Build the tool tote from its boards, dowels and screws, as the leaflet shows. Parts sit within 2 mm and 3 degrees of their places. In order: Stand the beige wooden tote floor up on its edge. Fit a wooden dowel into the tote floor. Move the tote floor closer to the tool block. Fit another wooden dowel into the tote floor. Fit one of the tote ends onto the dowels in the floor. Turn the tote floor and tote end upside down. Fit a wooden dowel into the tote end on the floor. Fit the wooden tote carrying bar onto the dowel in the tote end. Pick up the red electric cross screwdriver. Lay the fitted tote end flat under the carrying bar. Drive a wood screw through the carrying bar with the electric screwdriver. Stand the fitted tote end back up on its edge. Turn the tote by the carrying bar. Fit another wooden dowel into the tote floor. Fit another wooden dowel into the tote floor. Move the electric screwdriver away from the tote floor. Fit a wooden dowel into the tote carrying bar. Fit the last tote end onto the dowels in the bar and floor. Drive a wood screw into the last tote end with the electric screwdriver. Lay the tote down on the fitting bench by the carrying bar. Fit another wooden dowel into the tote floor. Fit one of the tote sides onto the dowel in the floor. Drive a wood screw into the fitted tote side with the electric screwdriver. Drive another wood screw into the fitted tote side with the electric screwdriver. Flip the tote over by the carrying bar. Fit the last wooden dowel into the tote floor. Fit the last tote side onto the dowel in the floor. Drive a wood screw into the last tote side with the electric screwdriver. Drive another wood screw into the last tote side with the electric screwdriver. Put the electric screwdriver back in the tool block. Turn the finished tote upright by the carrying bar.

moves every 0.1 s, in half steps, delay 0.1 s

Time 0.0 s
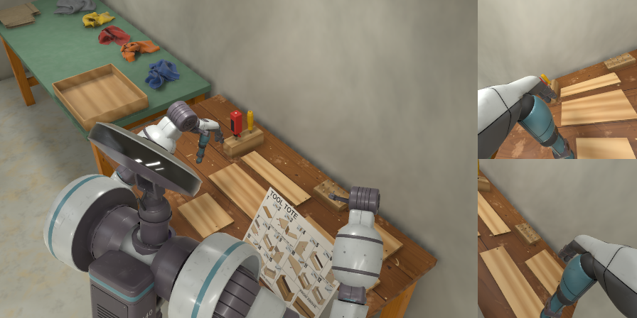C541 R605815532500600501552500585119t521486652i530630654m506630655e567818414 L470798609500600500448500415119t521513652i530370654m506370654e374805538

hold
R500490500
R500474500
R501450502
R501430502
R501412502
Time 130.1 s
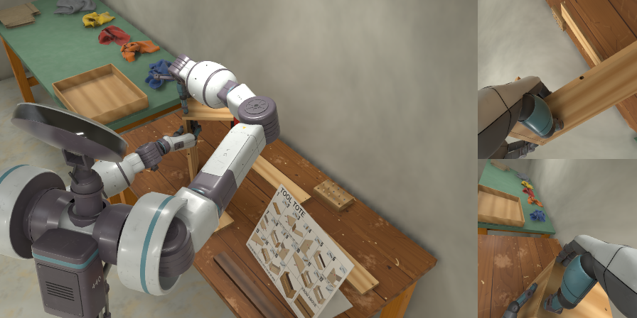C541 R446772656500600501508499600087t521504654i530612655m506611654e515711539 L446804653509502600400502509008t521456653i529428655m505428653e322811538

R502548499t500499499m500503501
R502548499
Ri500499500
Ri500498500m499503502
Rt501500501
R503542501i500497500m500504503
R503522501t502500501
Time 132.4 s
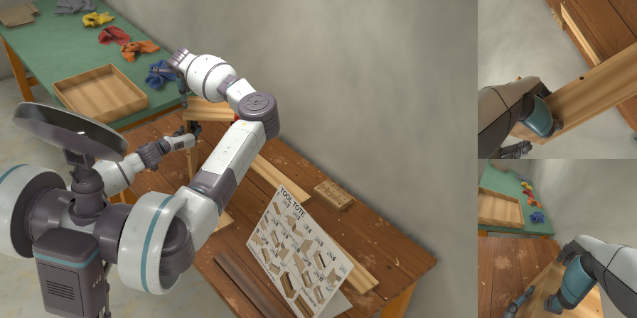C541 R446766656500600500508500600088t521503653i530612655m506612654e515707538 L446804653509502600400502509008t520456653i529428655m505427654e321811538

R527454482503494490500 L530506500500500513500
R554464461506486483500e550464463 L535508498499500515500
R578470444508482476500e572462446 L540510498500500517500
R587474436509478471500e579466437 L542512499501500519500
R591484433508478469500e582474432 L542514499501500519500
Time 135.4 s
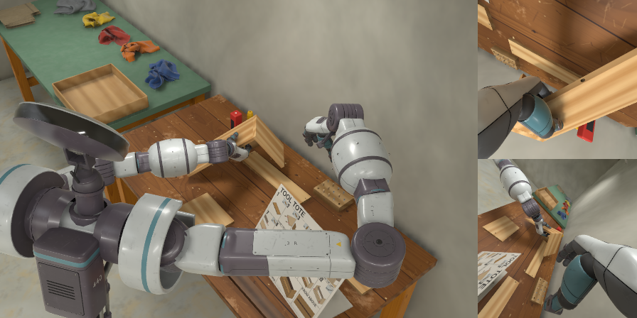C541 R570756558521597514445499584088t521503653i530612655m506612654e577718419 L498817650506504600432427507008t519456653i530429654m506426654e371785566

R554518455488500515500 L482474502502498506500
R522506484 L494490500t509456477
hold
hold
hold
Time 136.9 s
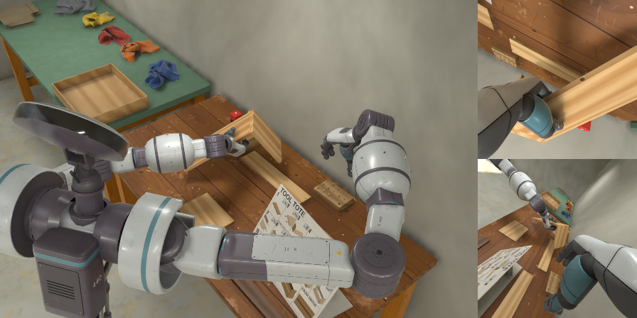C541 R581759548510599506445500583088t521503653i530612655m506612654e577720415 L495811650506503600435424506008t520456653i530428655m506426654e369782568

R556518450488500515500 L449488501505498515500
R543514461491500512500 L445490501504498518500
R521506482496500506500 L441490502505498519500
R506502494 L438490506505496519500
L436492506505496519500
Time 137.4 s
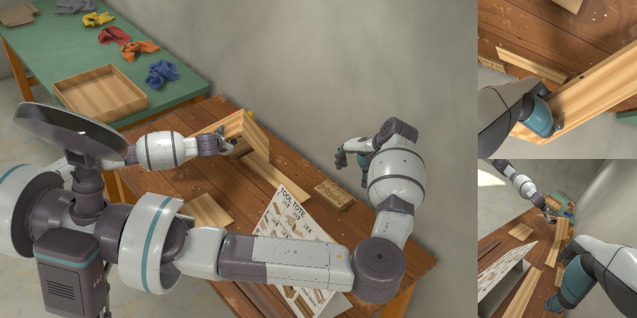C541 R591763538500600500445500583088t521504653i530612655m506612654e576721413 L482809650505499600447416502008t521456653i530428655m506427654e360779570

L438492506503498520500e459476511
L438490506503498520500e457474511
R501498497 L439488507502498518500e458476509
L437492508501498519500
L437490508503500520500
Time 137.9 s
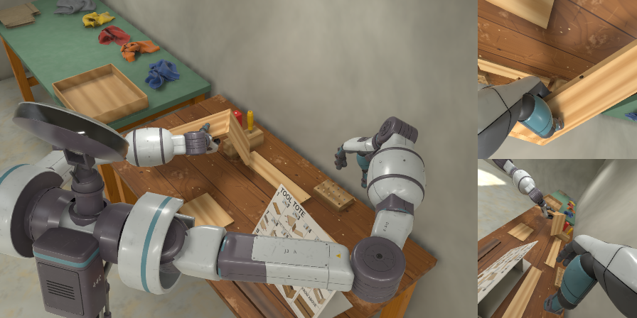C541 R591763538500600499445501583088t521504653i530612655m506612654e577721413 L466807652504498600461408499008t522456653i529428655m506427654e350774573

L438488510503500520500
L438492510501500521500
L440490509501502519500
L440490509501502519500
L438490510501502521500
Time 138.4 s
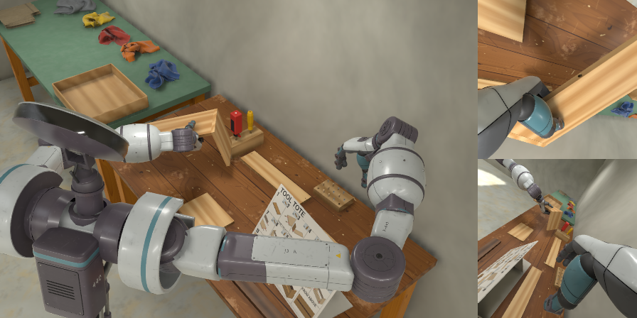C541 R591763539500600499445501583088t521504653i530612655m506612654e576721413 L450805655506497600478403498008t522456653i529428655m506428653e338769574

L438490512501502521500
L436492513501502521500
L438494512501502519500t506456478i500537481
L439490514501502519500e461470499
L439490514501502521500
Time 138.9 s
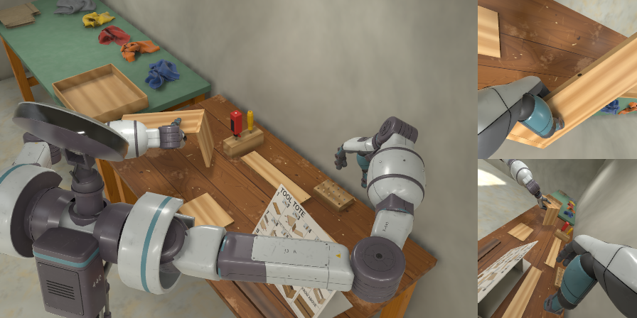C541 R591763539500600499445501583088t521504653i530612655m506612654e576721413 L434804658509497600495400498008t523456653i529427655m506428653e327764573

L441490513499504522500
L441496513499504520500
L443492514499502520500
L447492513498502518500
L449494512500502517500
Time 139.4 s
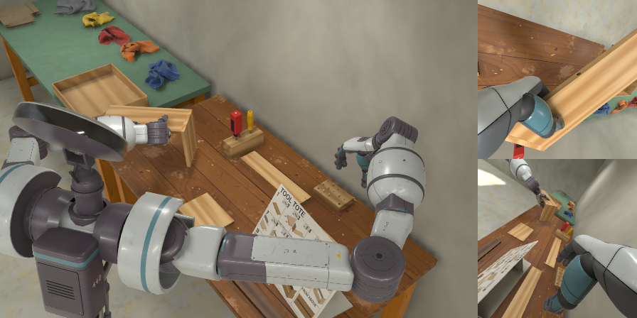C541 R591763539500600499445501583088t521504653i530612655m506612654e577721413 L420803661513500599512401499007t523456653i528427655m506429653e317757572

L451500511500504517500t505456478i501537480m501512494
L461514510498502513500
L475526507499500509500
L488534502500500506500
L496532499
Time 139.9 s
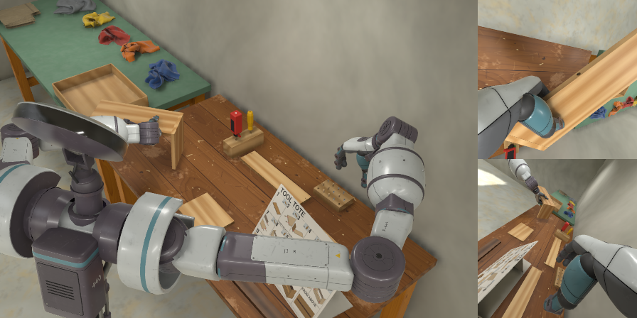C541 R591763538500600499445501583088t521504653i530612655m506612654e576721413 L410807664514503599522403499007t523456653i529427655m506429653e311755570

L499526498t503457478i500538480
L501520497
L499510498
hold
hold
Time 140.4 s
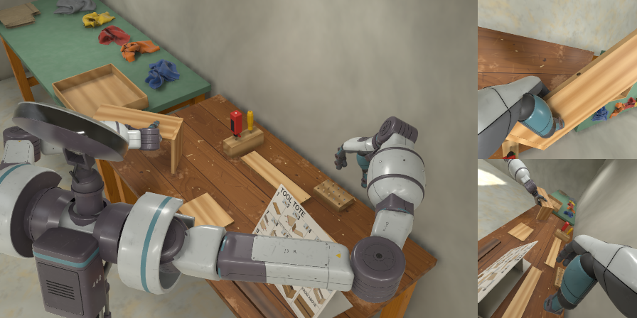C541 R591763539500600499445501583088t521504653i530612655m506612654e577721413 L410813664514502599523403499008t523456653i530427655m506428653e312758570

hold
L501504497500500506500
L501510497501500508500
L502512499500500511500
L500510500500500511500
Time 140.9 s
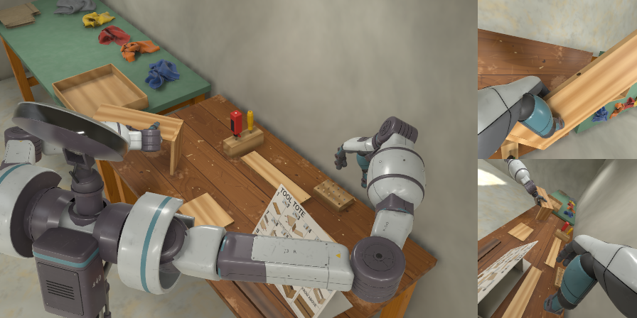C541 R591763538500600499445501583088t521504653i530612655m506612654e576721413 L410815664514503599526403499008t523456653i530427655m506428653e313759570

L500510500500500511500
L497514499500500513500
L499512498500500513500
L499510498502500510500e513496506
L502504499
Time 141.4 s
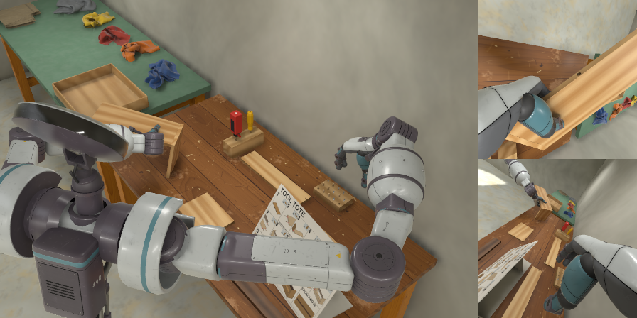C541 R591763539500600499445501583088t521504653i530612655m506612654e576721413 L410818664514505599535406499008t523456653i530427655m506428653e316760571

Lt502457478
hold
hold
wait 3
L498498501
hold
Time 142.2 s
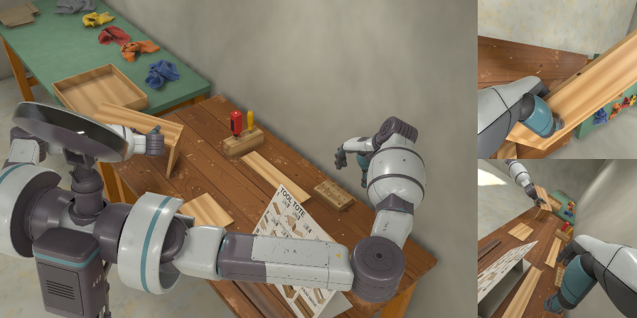C541 R591763539500600499445501583088t521504653i530612655m506612654e576721413 L410819664514504599536407499008t523456653i530427655m506428653e317759571

hold
L501498497499500503500
hold
Lt501457478
L500502500
